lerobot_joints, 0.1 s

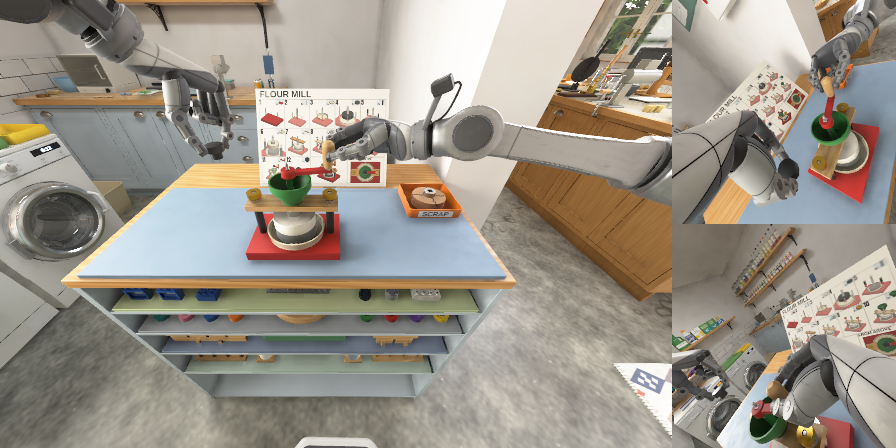R joints 83 68 -69 110 -64 17 -118, 556 17 220, -22 92 -32, 97 23 -1, 16, tips 15 31 134, 26 64 136, 7 64 135, -12 46 60. L joints 139 87 -107 126 112 -56 30, 529 220 243, 0 -1 -100, -84 55 0, 15, tips 15 -27 134, 17 -69 135, 7 -49 68, -11 -46 60. Torso joints 553. Camera 140 2 382, 77 1 -63, 2 -100 0
{"right_j1.pos": 83.1, "right_j2.pos": 67.6, "right_j3.pos": -69.0, "right_j4.pos": 110.1, "right_j5.pos": -64.0, "right_j6.pos": 16.8, "right_j7.pos": -118.0, "right_grip.pos": 16, "right_thumb_x.pos": 15.3, "right_thumb_y.pos": 31.1, "right_thumb_z.pos": 134.2, "right_index_x.pos": 25.9, "right_index_y.pos": 63.6, "right_index_z.pos": 135.7, "right_middle_x.pos": 7.1, "right_middle_y.pos": 63.9, "right_middle_z.pos": 135.1, "right_ring_x.pos": -11.6, "right_ring_y.pos": 46.3, "right_ring_z.pos": 59.9, "left_j1.pos": 139.4, "left_j2.pos": 87.3, "left_j3.pos": -107.3, "left_j4.pos": 125.6, "left_j5.pos": 112.4, "left_j6.pos": -56.4, "left_j7.pos": 30.4, "left_grip.pos": 15, "left_thumb_x.pos": 14.8, "left_thumb_y.pos": -27.5, "left_thumb_z.pos": 133.7, "left_index_x.pos": 16.8, "left_index_y.pos": -69.0, "left_index_z.pos": 135.0, "left_middle_x.pos": 7.1, "left_middle_y.pos": -48.5, "left_middle_z.pos": 67.7, "left_ring_x.pos": -10.9, "left_ring_y.pos": -46.2, "left_ring_z.pos": 60.2, "t1.pos": 552.8}

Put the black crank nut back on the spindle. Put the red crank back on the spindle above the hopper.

{"right_j1.pos": 83.2, "right_j2.pos": 67.7, "right_j3.pos": -69.0, "right_j4.pos": 110.1, "right_j5.pos": -63.9, "right_j6.pos": 16.8, "right_j7.pos": -117.9, "right_grip.pos": 2, "right_thumb_x.pos": 16.3, "right_thumb_y.pos": 56.0, "right_thumb_z.pos": 125.3, "right_index_x.pos": 23.1, "right_index_y.pos": 49.4, "right_index_z.pos": 130.1, "right_middle_x.pos": 6.4, "right_middle_y.pos": 54.9, "right_middle_z.pos": 131.1, "right_ring_x.pos": -11.1, "right_ring_y.pos": 46.1, "right_ring_z.pos": 60.1, "left_j1.pos": 142.6, "left_j2.pos": 84.6, "left_j3.pos": -110.0, "left_j4.pos": 126.9, "left_j5.pos": 108.2, "left_j6.pos": -56.2, "left_j7.pos": 40.8, "left_grip.pos": 1, "left_thumb_x.pos": 12.8, "left_thumb_y.pos": -44.5, "left_thumb_z.pos": 129.7, "left_index_x.pos": 19.1, "left_index_y.pos": -53.1, "left_index_z.pos": 130.0, "left_middle_x.pos": 7.0, "left_middle_y.pos": -48.3, "left_middle_z.pos": 67.7, "left_ring_x.pos": -10.8, "left_ring_y.pos": -45.8, "left_ring_z.pos": 60.3, "t1.pos": 552.0}
